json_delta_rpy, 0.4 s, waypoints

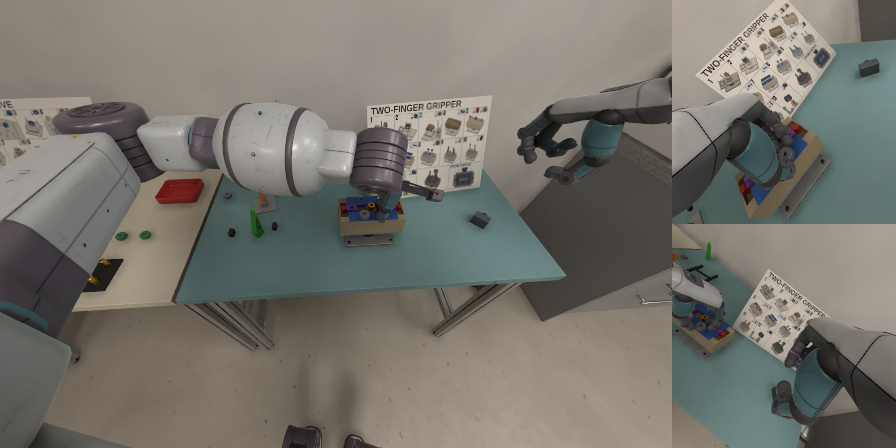R 614 -297 300, 0 0 -100, 90 43 0, 13, tips 24 34 133, 26 82 135, 9 54 93. L 616 -36 133, 2 0 -100, -99 17 -2, 26, tips 22 -35 153, 34 -81 155, 9 -81 155. Base. Head 11 51. Camera 202 15 561, 62 12 -77, 18 -98 0

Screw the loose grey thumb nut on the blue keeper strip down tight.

{"right": {"position": {"x": 0.1, "y": -0.7, "z": -0.2}, "grip": 0.12, "thumb": {"thumb_x": 0.1, "thumb_y": 0.0, "thumb_z": 0.0}, "index": {"index_x": -0.5, "index_y": 0.6, "index_z": 0.4}, "middle": {"middle_x": 0.0, "middle_y": 0.0, "middle_z": 0.1}}, "left": {"position": {"x": -0.3, "y": 0.2, "z": -0.1}, "rotation": {"roll": 0.1, "pitch": 0.0, "yaw": -2.8}, "grip": 0.15, "thumb": {"thumb_x": -0.1, "thumb_y": -0.1, "thumb_z": 0.1}, "index": {"index_x": 0.0, "index_y": 7.4, "index_z": 0.1}, "middle": {"middle_x": 0.0, "middle_y": 7.4, "middle_z": 0.1}}, "base": {"forward": 0.0, "left": -0.1, "turn_left": 0.0}}
